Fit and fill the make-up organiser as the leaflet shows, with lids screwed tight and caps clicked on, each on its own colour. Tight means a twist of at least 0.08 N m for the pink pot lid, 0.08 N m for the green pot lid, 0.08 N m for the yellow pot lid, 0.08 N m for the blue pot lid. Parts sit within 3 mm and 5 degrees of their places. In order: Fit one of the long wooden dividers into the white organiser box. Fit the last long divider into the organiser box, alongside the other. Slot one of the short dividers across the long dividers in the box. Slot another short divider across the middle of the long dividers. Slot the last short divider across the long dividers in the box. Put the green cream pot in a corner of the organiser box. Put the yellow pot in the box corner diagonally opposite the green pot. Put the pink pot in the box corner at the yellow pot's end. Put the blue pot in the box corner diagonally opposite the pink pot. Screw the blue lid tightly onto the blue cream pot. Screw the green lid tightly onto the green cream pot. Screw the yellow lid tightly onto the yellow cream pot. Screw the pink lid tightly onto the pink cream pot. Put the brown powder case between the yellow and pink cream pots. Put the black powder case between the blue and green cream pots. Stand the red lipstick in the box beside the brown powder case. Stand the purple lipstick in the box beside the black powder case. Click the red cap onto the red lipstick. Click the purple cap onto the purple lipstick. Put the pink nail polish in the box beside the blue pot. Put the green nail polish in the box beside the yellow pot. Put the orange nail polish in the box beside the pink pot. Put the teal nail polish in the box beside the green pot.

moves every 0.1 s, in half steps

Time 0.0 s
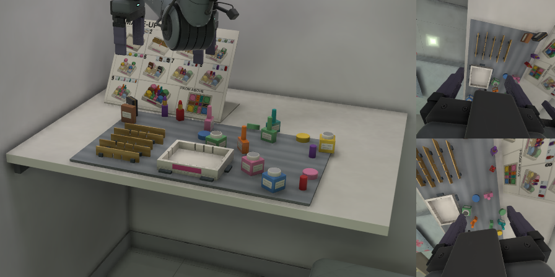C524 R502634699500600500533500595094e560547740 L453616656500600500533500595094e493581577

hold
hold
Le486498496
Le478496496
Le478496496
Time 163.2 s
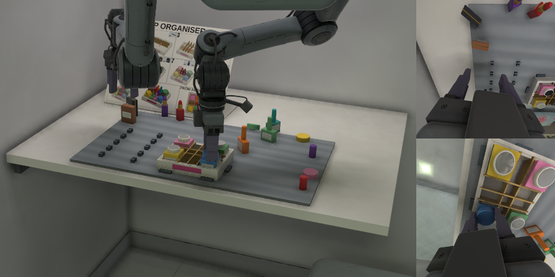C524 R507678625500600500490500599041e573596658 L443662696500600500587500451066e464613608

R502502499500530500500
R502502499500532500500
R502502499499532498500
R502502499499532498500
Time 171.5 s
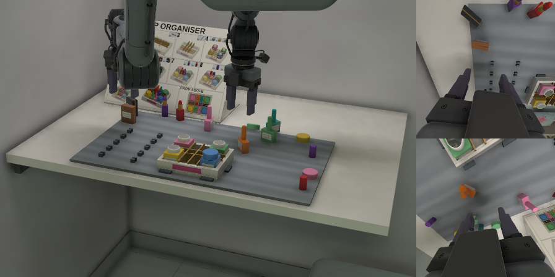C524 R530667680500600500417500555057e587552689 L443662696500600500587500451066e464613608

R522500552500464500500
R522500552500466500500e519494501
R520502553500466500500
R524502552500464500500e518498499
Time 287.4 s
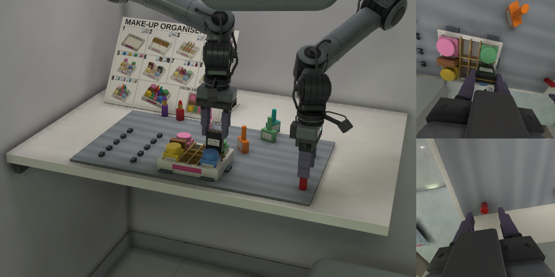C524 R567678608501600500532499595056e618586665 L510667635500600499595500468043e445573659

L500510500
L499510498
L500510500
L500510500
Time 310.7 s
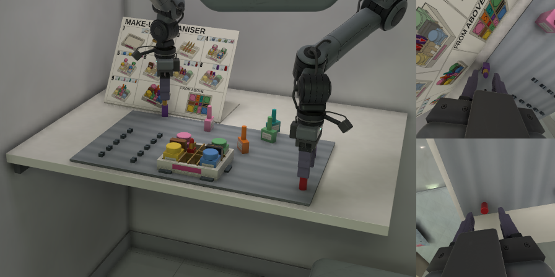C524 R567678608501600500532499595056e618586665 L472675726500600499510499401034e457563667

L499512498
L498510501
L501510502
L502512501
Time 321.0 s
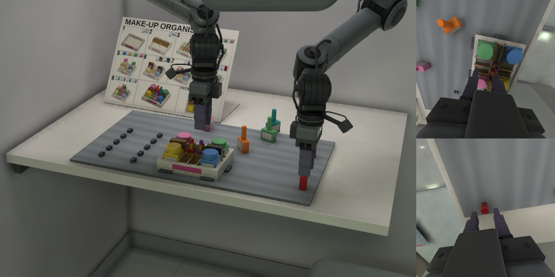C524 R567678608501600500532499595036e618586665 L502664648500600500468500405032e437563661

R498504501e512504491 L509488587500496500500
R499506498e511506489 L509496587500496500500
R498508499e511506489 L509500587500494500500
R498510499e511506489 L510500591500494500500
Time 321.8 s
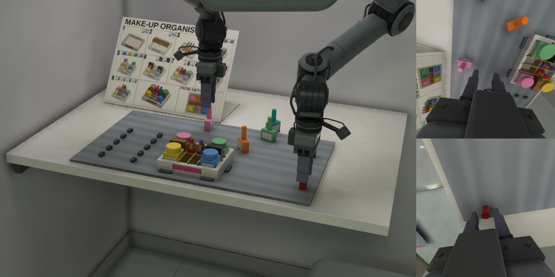C524 R566683607501600500532499595036e622588661 L506664687500600499474499403032e446556667

R502514499 L511500582502496499500
R500512500e508502492 L508508568500496500500
R498512501 L503518549
R500510500e507502494 L501522527
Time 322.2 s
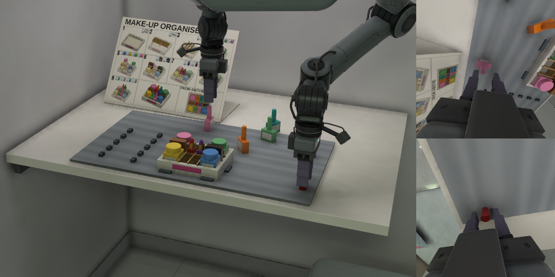C524 R566686608501600500532499595036e623589659 L507666700500600499476499403032e454556669

R500508500 L501518510
L501510504
R500502500
hold
hold
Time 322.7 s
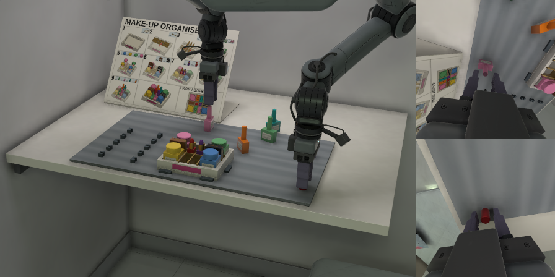C524 R566687608501600500532500595036e624589659 L507668701500600499476499403032e455558668

hold
R500500500500500500464
hold
hold
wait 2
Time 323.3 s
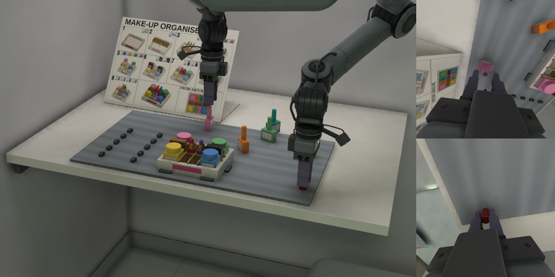C524 R566687608501600500532500595019e624589659 L507668701500600499476499403032e455558668

hold
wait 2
R500490500
R498480501
R498464499 L500500500
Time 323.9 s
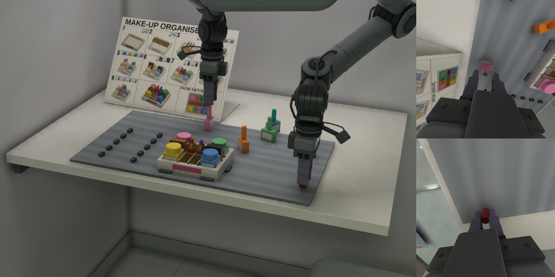C524 R566685608501600500532500595019e625589658 L507668701500600499476499403032e455558668

R492452500
R472450512e488526476
R448454524e435534503
R430456533e386520538
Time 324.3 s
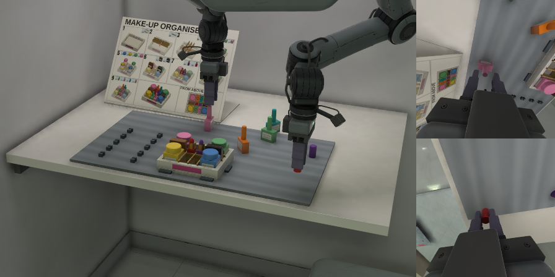C524 R560674610500600500532500595019e621593656 L508668701500600499476499403032e455558668

R425462536e359490568
R425466536e358462579
R427468536e368444572
R424472535e382434562
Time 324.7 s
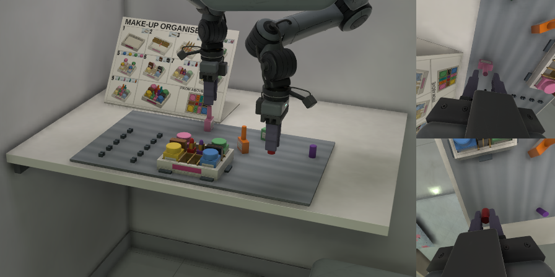C524 R544666618501600501532499595019e593587671 L507668701500600499476499403032e455558668

R422480535e394426551
R421488537e403422538
R419494538e419434523
R419498536
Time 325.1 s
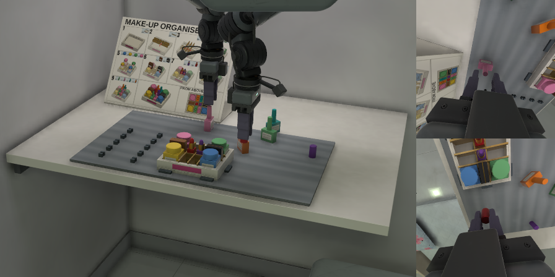C524 R526663626501600501532499595019e571571679 L507668701500600499476499403032e455558668

R420500536
R420500536e459486492
R419500538
R422500535
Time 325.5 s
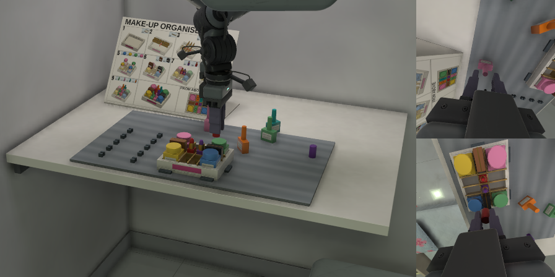C524 R509663634501600500532500595019e561568677 L507668701500600499476499403032e455558668

R430500531
R445504525
R460508519
R476512512
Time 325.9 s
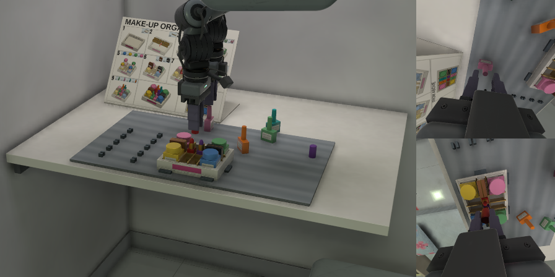C524 R497664639501600500532500595019e554567674 L507668701500600499476499403032e455558668

R490514503
R500512500
hold
hold
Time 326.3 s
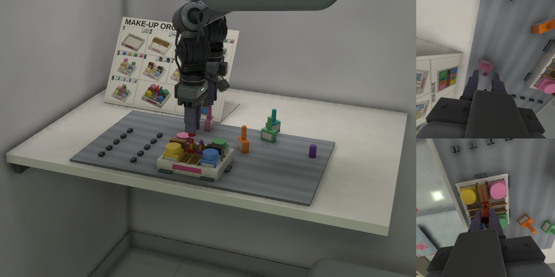C524 R495666640501600500532500595019e553568673 L507668701500600499476499403032e455558668

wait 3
R500502500
R502504499
R502506499
R502510499
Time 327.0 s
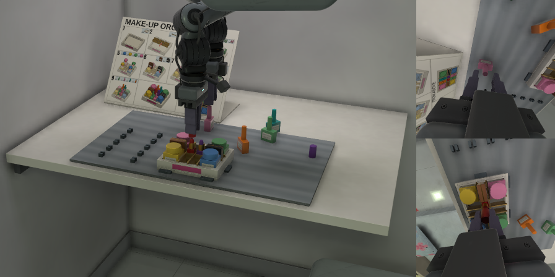C524 R495667640501600500532500595019e554569673 L507668701500600499476499403032e455558668

R500510500
R500510500
R500512500
R500512500
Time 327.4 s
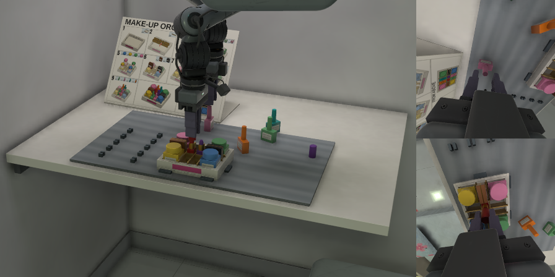C524 R495669640501600500532499595019e554570673 L507668701500600499476499403032e455558668

R500512500
R500512500
R500510500
R500510500
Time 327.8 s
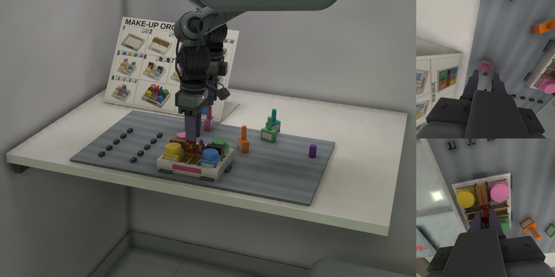C524 R495672640501600500532500595019e554571672 L507668701500600499476499403032e455558668

R500512500
R500512500
R500510500e496500499
R500510500
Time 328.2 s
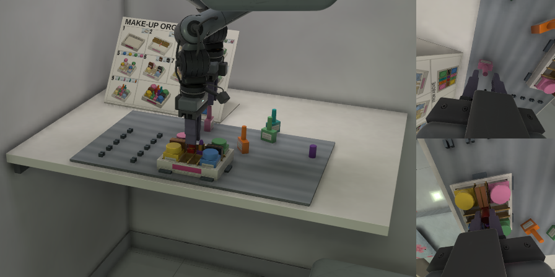C524 R495674640501600500532499595019e553572671 L507668701500600499476499403032e455558668

R500508500
R500508500e507514494
R502508499
R502500499e499496502
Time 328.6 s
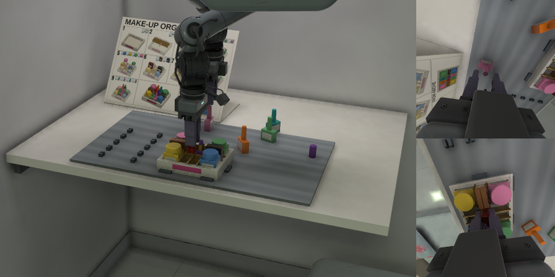C524 R495675640501600500532499595019e554574671 L507668701500600499476499403032e455558668

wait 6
R500502500
hold
R500504500
R499506498
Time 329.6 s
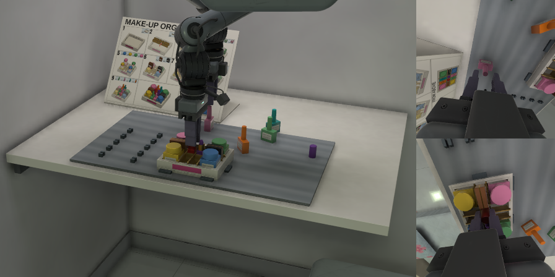C524 R495675640501600500532500595019e553573671 L507668701500600499476499403032e455558668

hold
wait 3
R500502500
R500498500
R500494500
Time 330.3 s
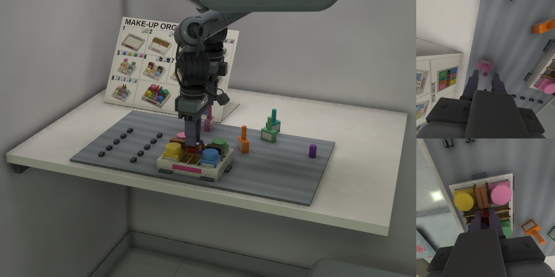C524 R495675640501600500532500595019e553573671 L507668701500600499476499403032e455558668

R500494500
R500496500
hold
R500498500
hold
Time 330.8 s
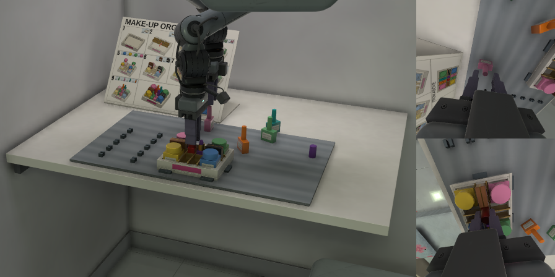C524 R495674640501600500532500595019e553572671 L507668701500600499476499403032e455558668

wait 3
R498500501
R498502501
R498504501
R498506501
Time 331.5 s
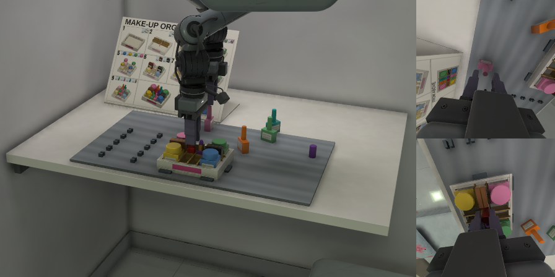C524 R495675640501600500532499595019e553572671 L507668701500600499476499403032e455558668

R500506500
R500504500
R500504500
R500500500
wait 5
R500500500500500500515
hold
hold
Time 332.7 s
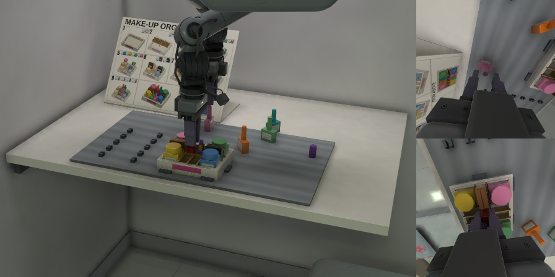C524 R495675640501600500532500595019e553573671 L507668701500600499476499403032e455558668

hold
hold
hold
hold
hold
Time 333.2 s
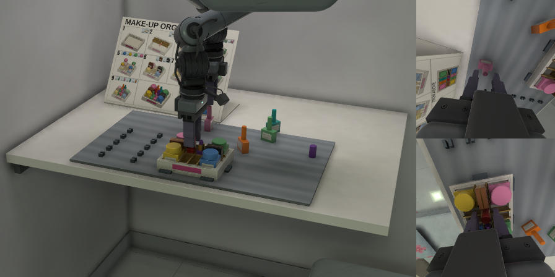C524 R495675640501600500532500595034e553573671 L507668701500600499476499403032e455558668

R500490500
R501478502
R504460501
R515452502500502500500
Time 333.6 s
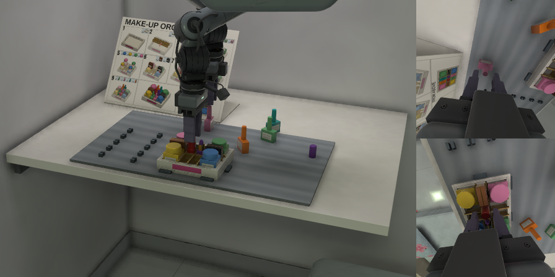C524 R495672640501600500532500595034e554571672 L507668701500600499476499403032e455558668

R543462505
R570480508
R584494513e568490532
R587500514
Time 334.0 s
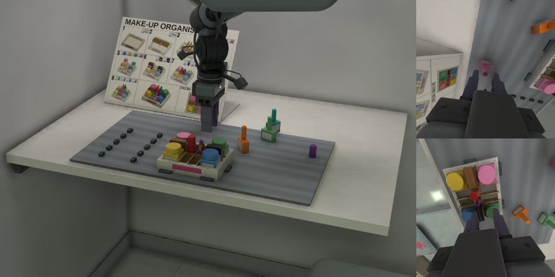C524 R506665641500600500533500594034e566568679 L507668701500600499476499403032e455558668

R585502515
R584504513
R587506514e577488519
R585506517
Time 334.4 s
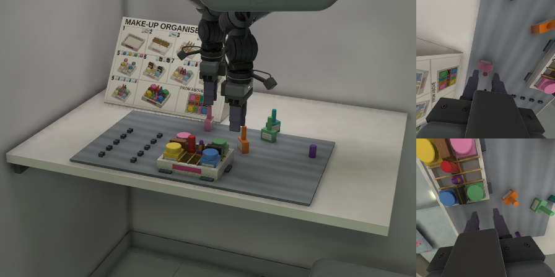C524 R527666645500600500533500594034e583566684 L507668701500600499476499403032e455558668

R583502517
R585502515
R587504514e589480499
R587504514
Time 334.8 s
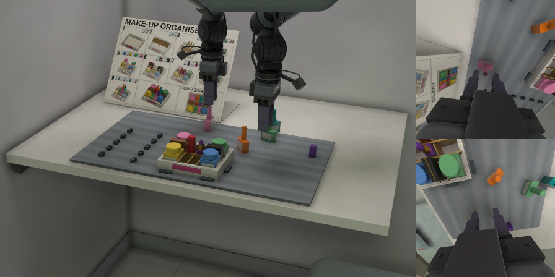C524 R546666648501600500533500594034e602563685 L507668701500600499476499403032e455558668

R587504514
R585506515e603486475
R585504515e608490461
R584506513
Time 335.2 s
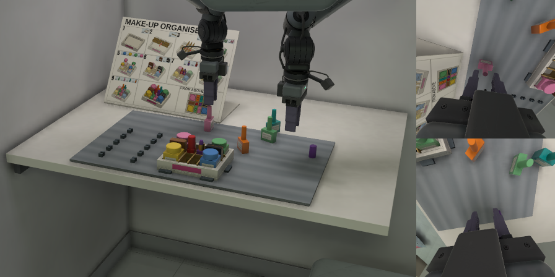C524 R565667652501600500533500594034e624559679 L507668701500600499476499403032e455558668

R578516514e596496448
R566526514
R541536508
R516542504
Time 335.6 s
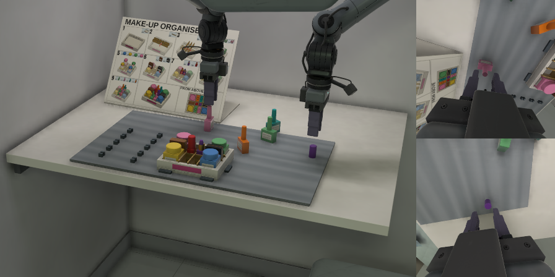C524 R578671654501600500533500594034e640559670 L508668701500600499476499403032e455558668

R501536502
R498524499
R500510500
hold
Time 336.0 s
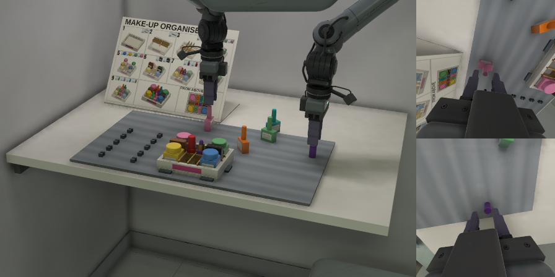C524 R579678654501600500533500594034e638562669 L507668701500600499476499403032e455558668

R500500500
hold
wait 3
R501504502
R501506502
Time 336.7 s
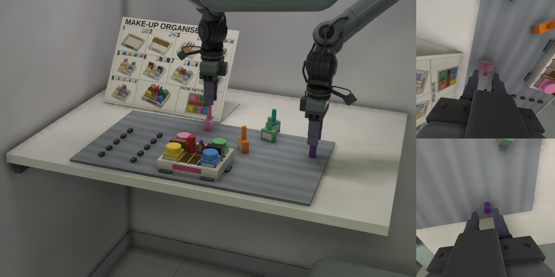C524 R579678654501600500533500594034e638562669 L507668701500600499476499403032e455558668

R499508504
R499510504
R499510504
R499510504
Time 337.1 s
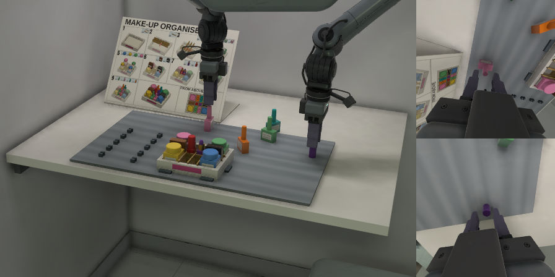C524 R579680655501600500533500594034e638563669 L507668701500600499476499403032e455558668

R499510502
R500510500
R500512500e502510493
R500512500
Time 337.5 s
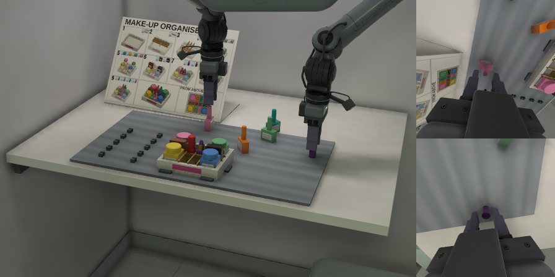C524 R579682656501600500533500594034e637565669 L507668701500600499476499403032e455558668

R500510500
R500510500e504510491
R500512500
R500512500
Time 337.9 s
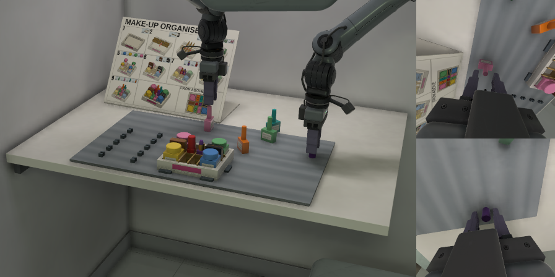C524 R579685656501600500533500594034e637567667 L507668701500600499476499403032e455558668

R498508501
R500506500
hold
hold
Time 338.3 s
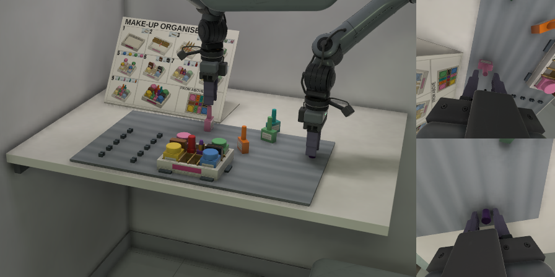C524 R579687656501600500533500594034e637568667 L507668701500600499476499403032e455558668

hold
R501500502500500500466
hold
R500500500
hold
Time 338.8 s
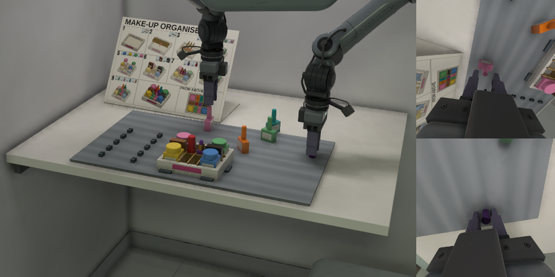C524 R579687656501600500533500594028e637568667 L507668701500600499476499403032e455558668

hold
hold
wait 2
R500492500
R500482500
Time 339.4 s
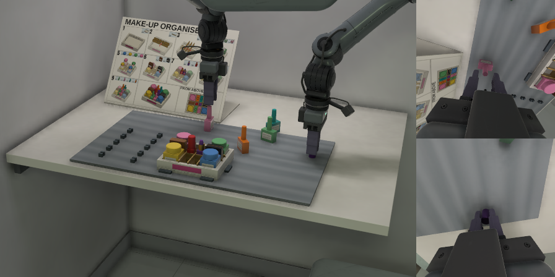C524 R579686656501600500533500594019e637568667 L507668701500600499476499403032e455558668

R500466500
R494454500
R474448495
R449450489
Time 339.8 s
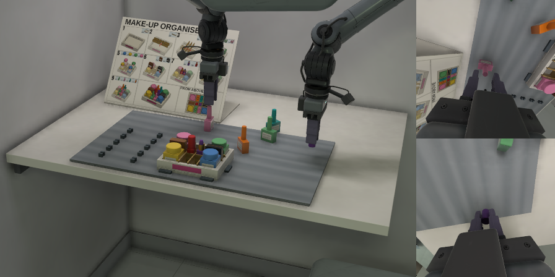C524 R577677655500600500533500594019e639564668 L508668701500600499476499403032e455558668

R434458484
R429462484
R427466484e425512538
R426468485
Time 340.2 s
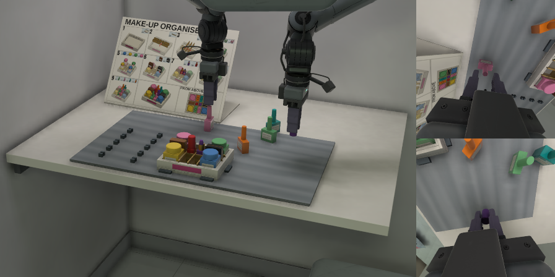C524 R564669652500600500533500594019e625567675 L507668701500600499476499403032e455558668

R424472485
R423478483
R420486480e404506521
R420492480e395492524
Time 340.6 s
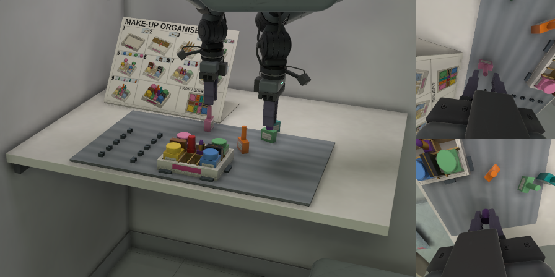C524 R545663648501600500533500594019e606569681 L507668701500600499476499403032e455558668

R421496484
R421500482e403494509
R420500480e400486506
R419498482
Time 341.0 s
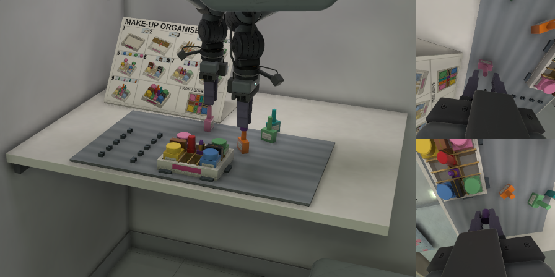C524 R529663644501600500533500594019e583567683 L508668701500600499476499403032e455558668

R421500482e414498488
R422500479e412484488
R425500483
R432500487e437496480
